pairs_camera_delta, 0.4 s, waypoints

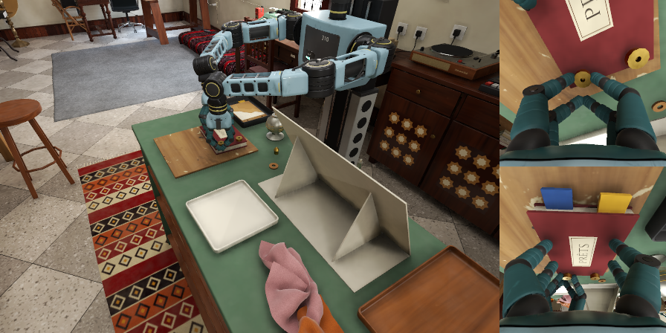R -122 -165 1118, 20 93 31, 87 -31 38, 78, tips 19 -50 131, 19 45 131, -19 48 132, -19 -48 131. L -103 -76 1017, 0 78 62, 100 -4 4, 18, tips 20 17 130, 19 -18 130, -19 -5 127, -19 6 127. Base. Camera 621, 0 -78 -62

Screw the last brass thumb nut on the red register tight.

R: position x=-3 y=-28 z=-6 rotation rx=+3.3 ry=-1.4 rz=+1.8 grip=+8 thumb thumb_x=+0 thumb_y=+1 thumb_z=+0 index index_x=+0 index_y=+6 index_z=+0 middle middle_x=+0 middle_y=+0 middle_z=+0 ring ring_x=+0 ring_y=+0 ring_z=+0 | L: position x=-2 y=-6 z=-6 rotation rx=+0.1 ry=-4.3 rz=-3.5 grip=+19 thumb thumb_x=-1 thumb_y=+11 thumb_z=+0 index index_x=+0 index_y=-9 index_z=+0 middle middle_x=+0 middle_y=-15 middle_z=+3 ring ring_x=+0 ring_y=+15 ring_z=+3 | base forward=+0 left=+0 turn_left=+0.0
